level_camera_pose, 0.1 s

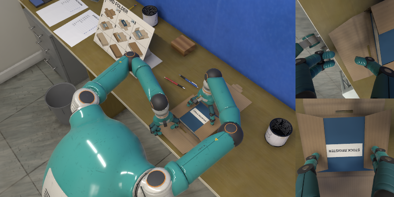R 174 1261 845, -17 98 -12, -64 -1 77, 126, tips 0 -74 146, 12 74 146, -12 74 147. L 2 1267 756, 10 99 2, 97 -10 23, 43, tips 0 31 129, 12 -29 131, -12 -30 130. Base. Camera 1302, -5 80 60, 100 7 0
R543815461483598488436499577126t500500500i500500500m500500500 L500817439510599502597490523043t500500500i500500500m500500500 B500500500

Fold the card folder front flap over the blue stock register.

R544817461483598488436498577126t500502500m500499501 L498819439512599501599488512044
